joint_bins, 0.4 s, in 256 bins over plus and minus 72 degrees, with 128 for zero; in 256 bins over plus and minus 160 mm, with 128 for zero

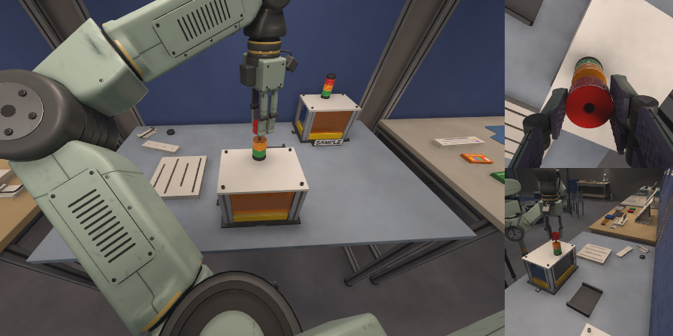R joints -39 122 63 97 52 109 3, 603 -146 279, -1 1 -100, -97 -25 1, 38. Torso joints 619. Base. Camera 234 -21 501, 69 -19 -70, -27 -96 0

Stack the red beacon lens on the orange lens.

126 125 130 135 130 124 126 114 128 128 128 128
